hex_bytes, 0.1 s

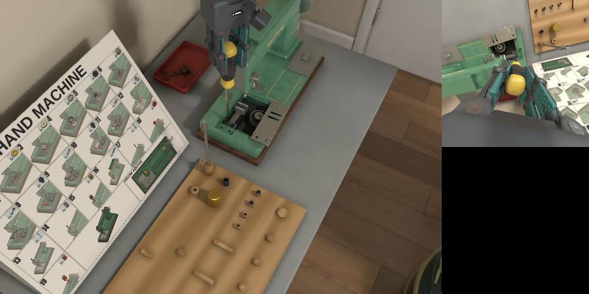R 8 602 624, 0 100 -1, -87 -1 -49, 27. Base. Camera 840, -1 82 57, 100 1 0

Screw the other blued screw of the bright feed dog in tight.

800800800800800800FFF800800800
